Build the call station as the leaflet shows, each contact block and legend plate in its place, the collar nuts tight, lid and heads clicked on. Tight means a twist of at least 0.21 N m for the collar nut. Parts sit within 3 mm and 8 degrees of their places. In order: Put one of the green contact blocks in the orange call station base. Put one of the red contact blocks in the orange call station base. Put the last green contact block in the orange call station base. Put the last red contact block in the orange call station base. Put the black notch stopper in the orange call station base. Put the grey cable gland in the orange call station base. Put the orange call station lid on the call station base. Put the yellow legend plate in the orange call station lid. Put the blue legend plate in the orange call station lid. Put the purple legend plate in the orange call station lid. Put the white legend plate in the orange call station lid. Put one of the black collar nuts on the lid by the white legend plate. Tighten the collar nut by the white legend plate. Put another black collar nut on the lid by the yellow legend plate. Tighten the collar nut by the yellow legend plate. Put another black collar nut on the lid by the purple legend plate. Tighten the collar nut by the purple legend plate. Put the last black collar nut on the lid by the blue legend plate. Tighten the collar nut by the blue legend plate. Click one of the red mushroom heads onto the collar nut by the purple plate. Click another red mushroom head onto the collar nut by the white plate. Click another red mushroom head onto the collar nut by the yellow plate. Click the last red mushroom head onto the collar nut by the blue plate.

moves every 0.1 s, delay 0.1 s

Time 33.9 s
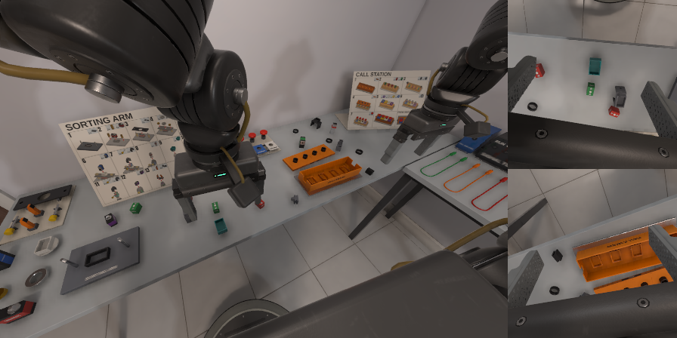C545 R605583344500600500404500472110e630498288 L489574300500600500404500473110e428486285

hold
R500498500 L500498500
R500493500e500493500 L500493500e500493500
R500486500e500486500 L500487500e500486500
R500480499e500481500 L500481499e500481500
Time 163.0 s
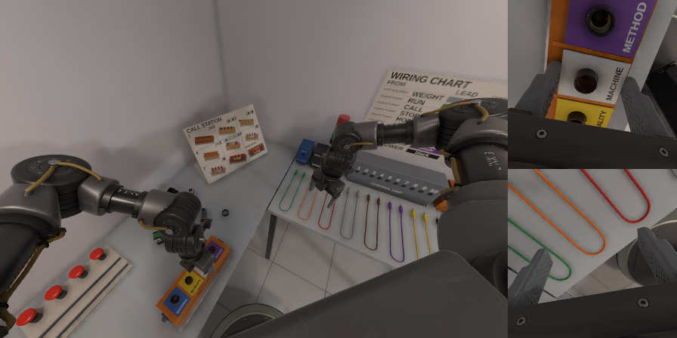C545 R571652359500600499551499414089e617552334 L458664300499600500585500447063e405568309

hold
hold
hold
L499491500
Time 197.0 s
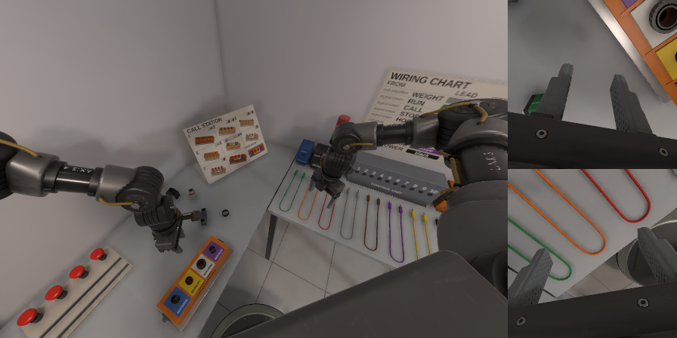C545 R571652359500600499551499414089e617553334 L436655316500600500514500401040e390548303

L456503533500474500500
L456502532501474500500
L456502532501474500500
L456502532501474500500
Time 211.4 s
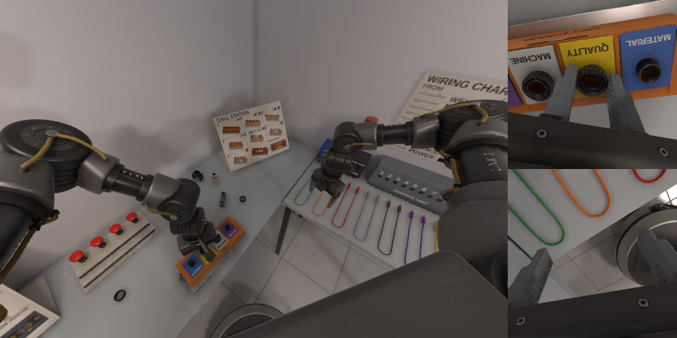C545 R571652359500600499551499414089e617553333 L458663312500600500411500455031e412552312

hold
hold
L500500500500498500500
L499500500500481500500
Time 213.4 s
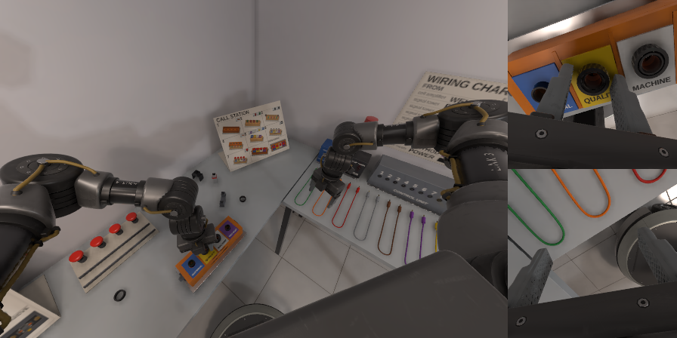C545 R571652359500600499551499414089e617553333 L458663312500600499592500539040e403567309

L501499500501442500500e501497501
L500500500500442500500e502497501
L500500500500442500500
L500500500500443500500e500501500
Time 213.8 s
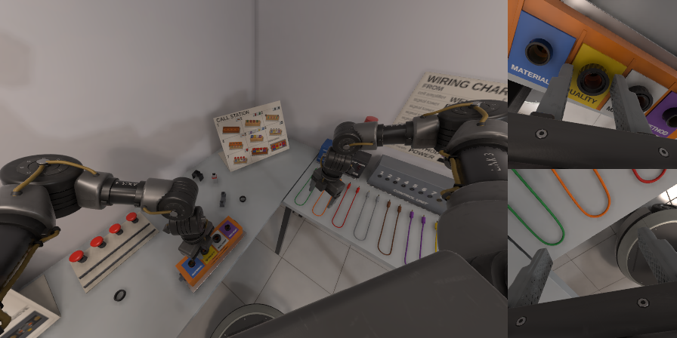C545 R571652359500600499551499414089e617553333 L458663312501600500532500595040e403567309

L500500500500443500500e502494502
L500500500500443500500
L500499500500443500500
L499500499500443500500e499499500
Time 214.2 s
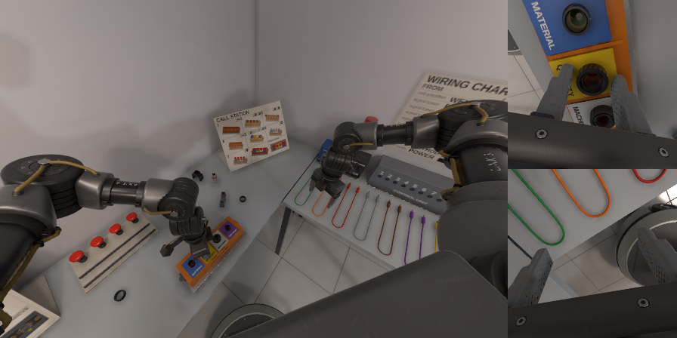C545 R571652359500600499551499414089e617553333 L458663312500600500453500588040e403567309

L499500500500443500500e502493502
L500500500500461500500
L501500500500483500500
hold
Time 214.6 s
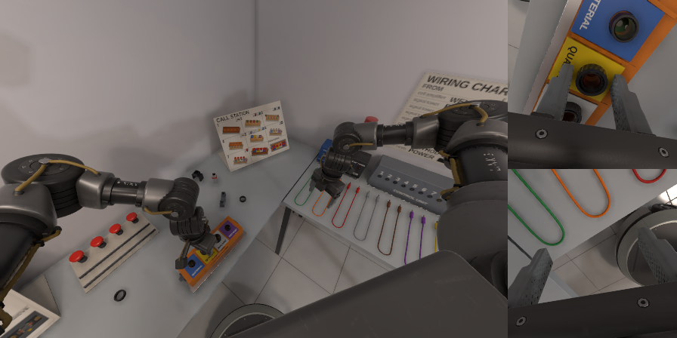C545 R571652359500600499551499414089e617553333 L458663312500600500410500543040e404567309

hold
L499500500500500500460
hold
hold
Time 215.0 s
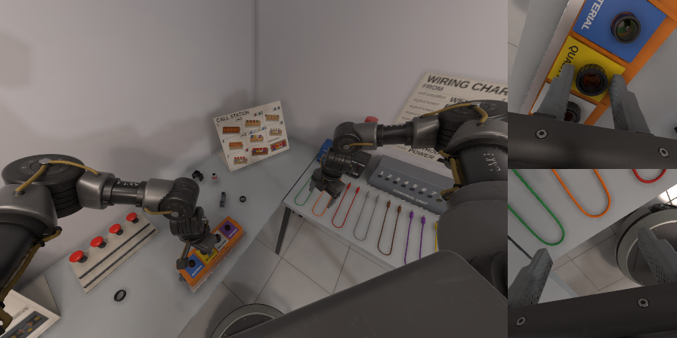C545 R571652359500600499551499414089e617553333 L458663312500600500408500540032e404567309

hold
L500499500500502500500
L500500500500519500500
L500500500500541500500e502492502
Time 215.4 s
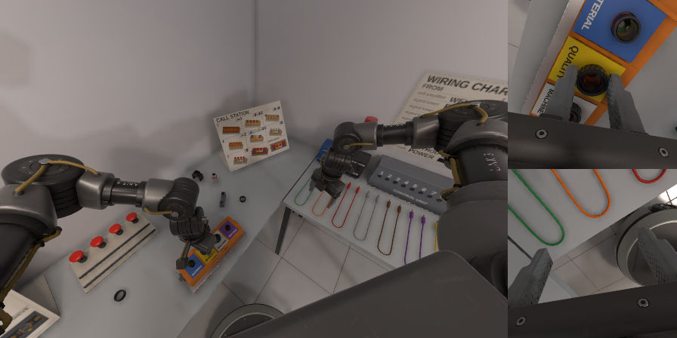C545 R571652359500600499551499414089e617553333 L458663312500600500410500543031e404567309

L500500500500554500500
L500500500500557500500
L500500499500558500500e503491502
L500500499500558500500
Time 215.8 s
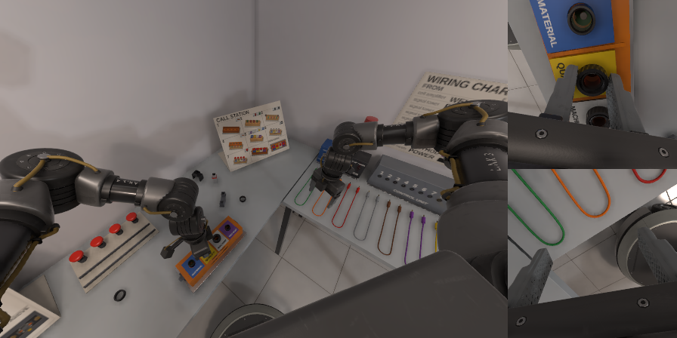C545 R571652359500600499551499414089e617553333 L458663312500600500464500593031e404564309

L500500499500557500500
L500500499500557500500e507488503
L500500499500558501500
L500500499500558501500
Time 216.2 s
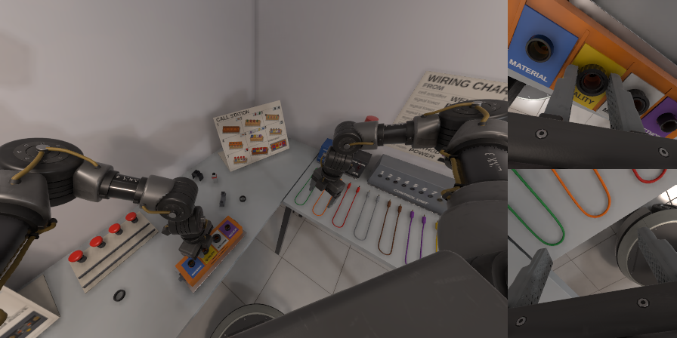C545 R571651359500600499551499414089e618552333 L458662312501600500544499590031e406559310

L500500499500558500500
L500500499499558500500
L499500498499557501500e508489503
L499500498500558501500
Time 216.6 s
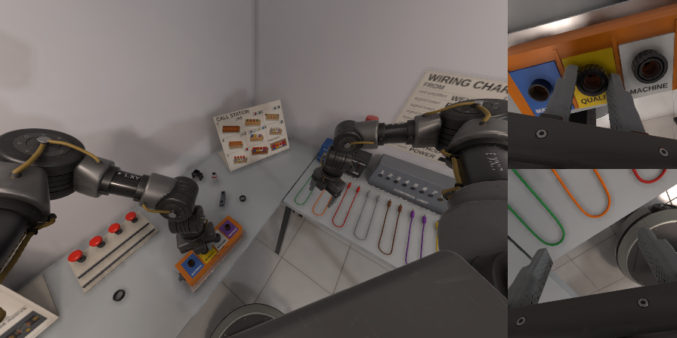C545 R571651359500600499551499414089e618552333 L458662312501600500593499537031e408555311

L499500498500558501500e502498501
L499500498500558501500
L499500498499557501500
L499500498500558501500e499502500
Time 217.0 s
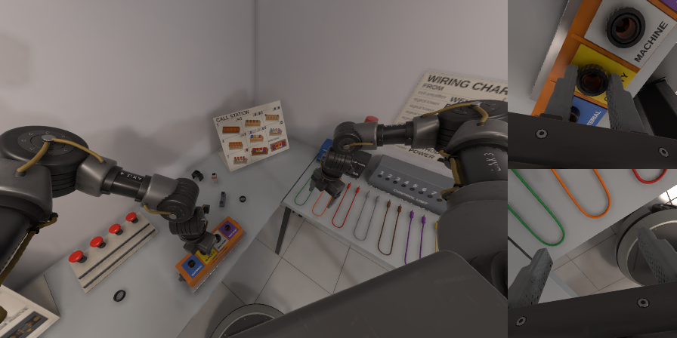C545 R571652359500600499551499414089e617553333 L458663312500600500585500448031e410555312

L499500499500558501500
L499500499500558501500
L498500499500558501500e501500501
L498500499500557501500
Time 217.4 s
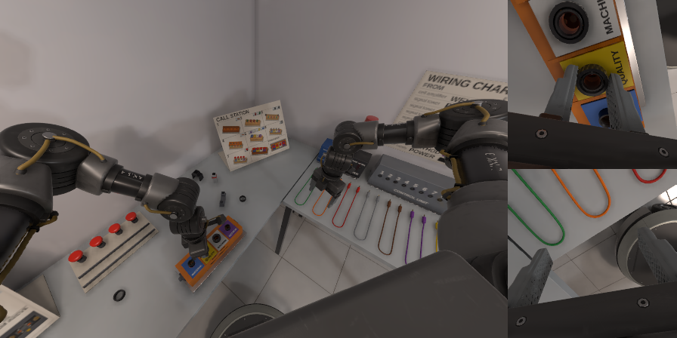C545 R571651359500600499551499414089e618553333 L458662312500600500519500402031e411553312

L498500499500558500500
L498500499500556501500e499502500
L498500499500539501500e494508499
L498500499500517500500
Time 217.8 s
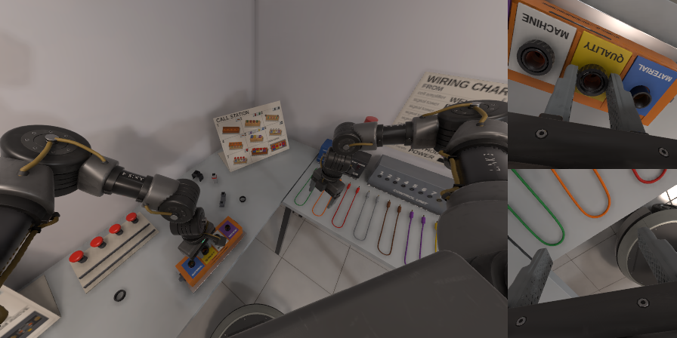C545 R571652359500600499551499414089e617553333 L458663312500600500443500418031e411554312

hold
hold
L500500500500500500500
hold
hold
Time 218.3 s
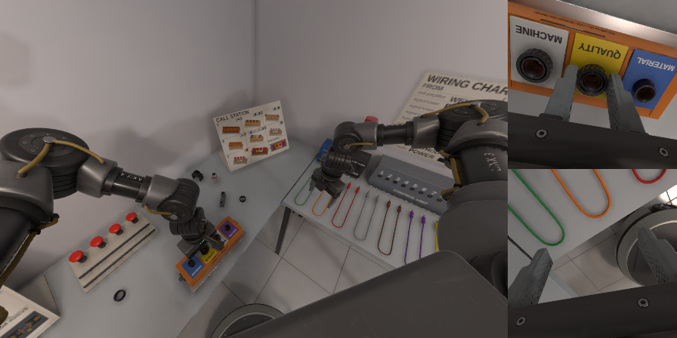C545 R571652359500600499551499414089e617553333 L458663312500600500436500423031e410556312

hold
L500500499500500500510
L500500499500500500509
hold
hold
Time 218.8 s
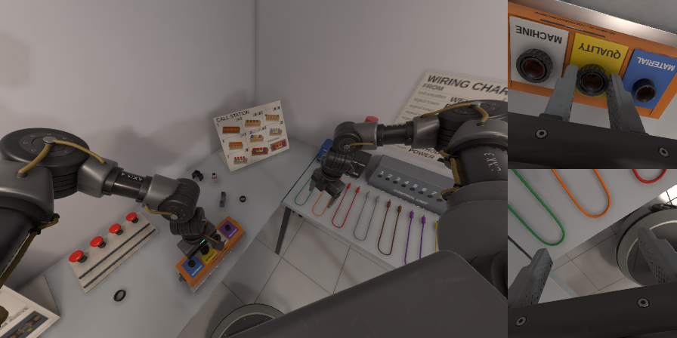C545 R571652359500600499551499414089e617553333 L458663312500600500436500423035e410556312

L500500500500499500500
L499500500500484500500
L499499500500462500500
L499499500500448500500
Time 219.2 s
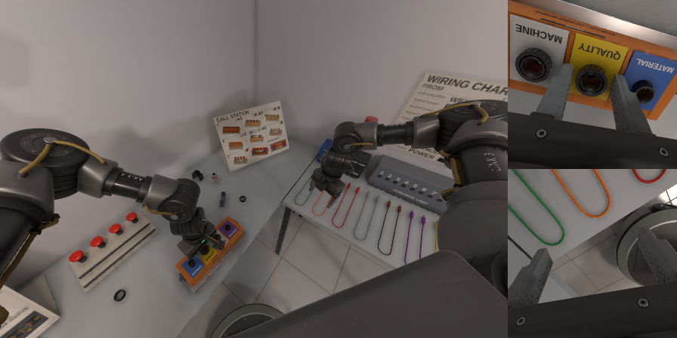C545 R571652359500600499551499414089e617553333 L458663312500600500443500418040e409556312

L499500500500443500500
L500500500500443500500e494508498
L500500500500442500500
L500500500500442500500
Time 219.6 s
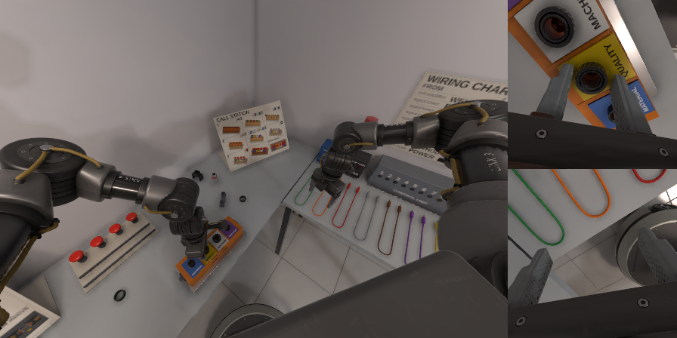C545 R571652359500600499551499414089e617553333 L458663312500600500517500401040e407560311

L500500500500442500500
L499500500500442500500e497507498
L500500500501442500500
L500500500500442500500
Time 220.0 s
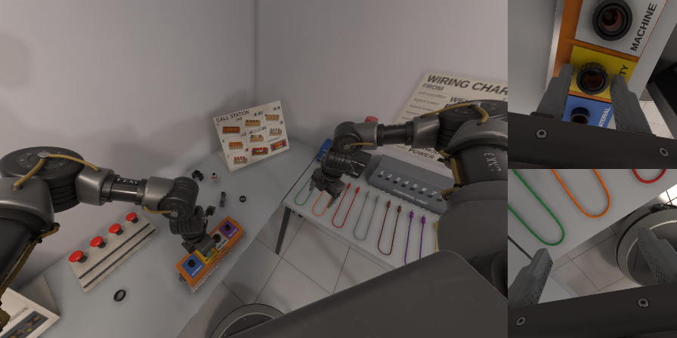C545 R571652359500600499551499414089e617553333 L458663312500600499584499446040e405564310

L501500499500443500500
L500500500500442500500
L500500500500442500500e499504499
L500500500500442500500e503494502
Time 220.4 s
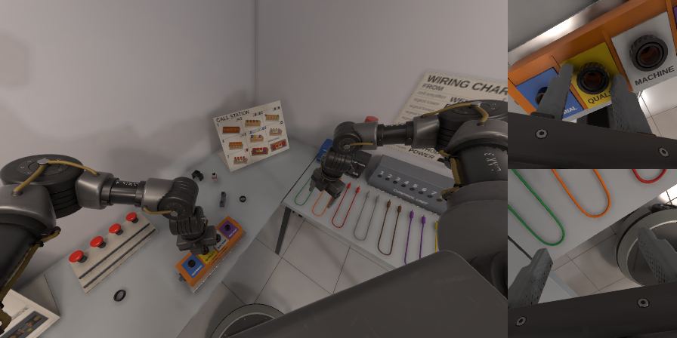C545 R571652359500600499551499414089e617553333 L458663311501600500597500526040e403568308

L500500500500443500500
L500500500500443500500
L500500500500442500500e500500500
L500500500500442500500e503494502
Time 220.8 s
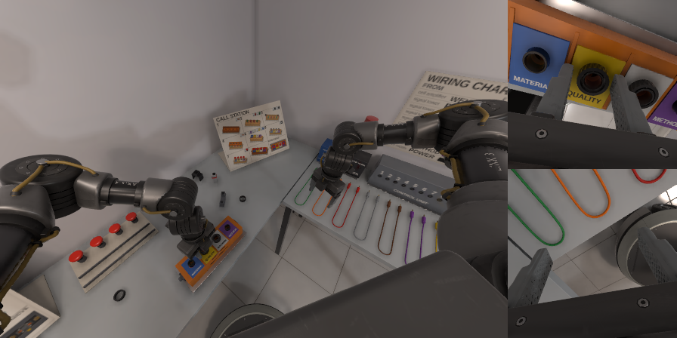C545 R571651359500600499551499414089e617553333 L458663312501600500556500583040e402568308

L500499500500442500500
L500500499500442500500
L500500500500442500500e501497501
L499500500500443500500
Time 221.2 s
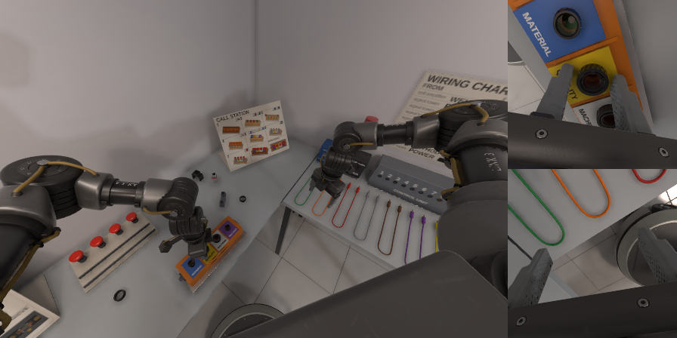C545 R571652359500600499551499414089e617553333 L458663312500600500475500597040e403568308

L500500500500443500500e499500500
L500500499500457500500
L500500500500478500500
hold
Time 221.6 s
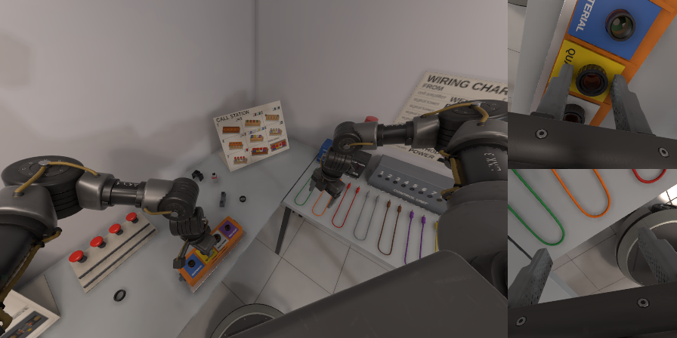C545 R571652359500600499551499414089e617553333 L458663312500600501410500545040e403568309

hold
L500499500500501500460
hold
hold
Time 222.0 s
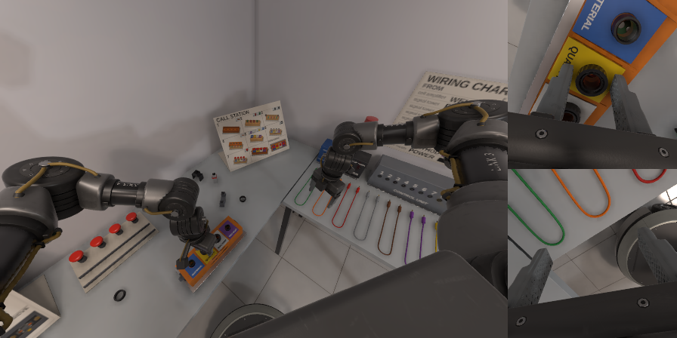C545 R571652359500600499551499414089e617553333 L458663312500600500408500540038e403569309

hold
hold
L500500500500514500500
L500500500500537500500
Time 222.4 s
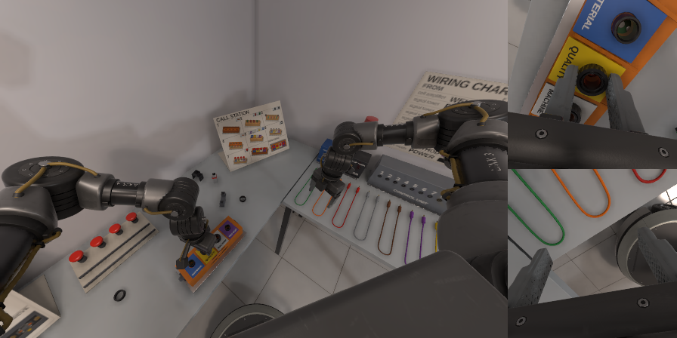C545 R571652359500600499551499414089e617553333 L458663312500600500409500542030e403568309

L500500500500552500500e502491502
L500500500500557500500
L500500499500557500500
L500500499500558500500e505489503
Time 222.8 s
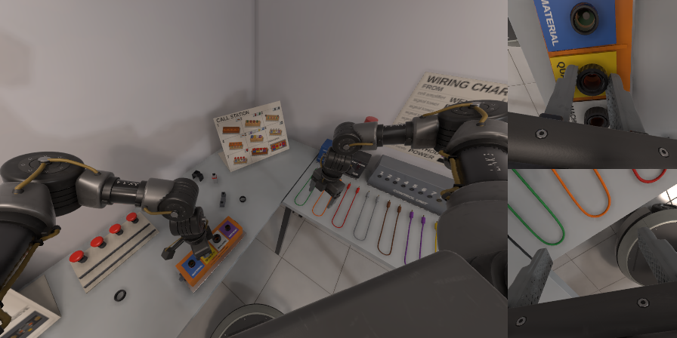C545 R571652359500600500551499414089e617553333 L458663312500600500460500592030e404566309

L500500499500558500500
L500500499500558500500
L500500499500558500500
L500500499500557500500e508489503
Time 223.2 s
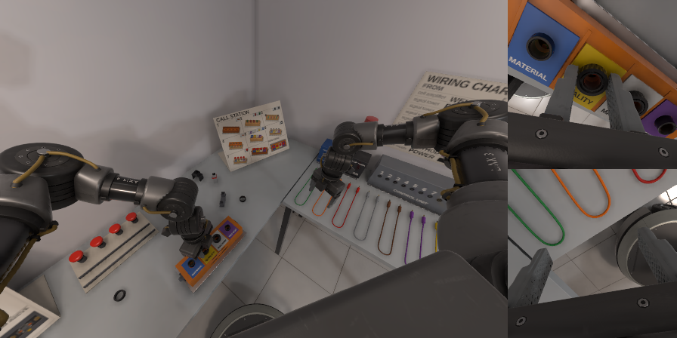C545 R571652359500600499551499414089e617553333 L458663312501600500531500595030e405562310

L500500499500559501500
L500500499500558501500
L499500498500558500500
L499500498499558500500e506490503
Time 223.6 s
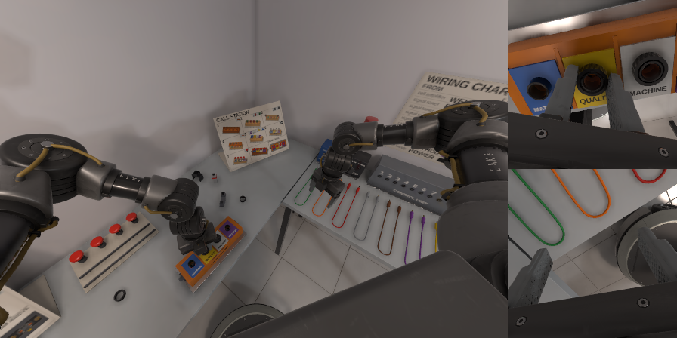C545 R571652359500600499551499414089e617553333 L458663312500600500595500531030e408558311

L499500498499558500500
L499500498500557500500e505496502
L499500498500558501500e501501501
L499500498500558501500
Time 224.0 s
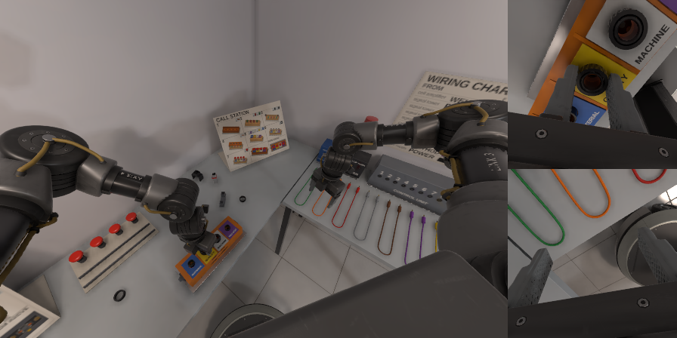C545 R571652359500600499551499414089e617553333 L458663312500600500587500451030e410554312

L499500498500558501500e502500501
L498500499500557501500e499501500
L498500499499557501500
L498500499500558501500e502500501
